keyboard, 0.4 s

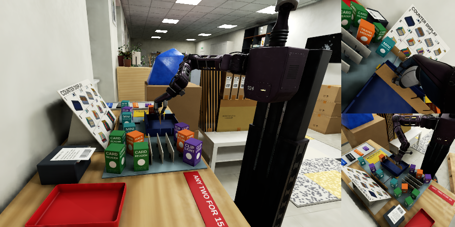R -47 268 826, -7 100 -2, -98 -7 -20, 0, tips 13 33 104, 20 45 105, 5 44 106, -9 35 47, -18 35 43. Base. Camera 386, 1 30 95, 100 -4 0

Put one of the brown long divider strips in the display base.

> f9 i3 q3 j3
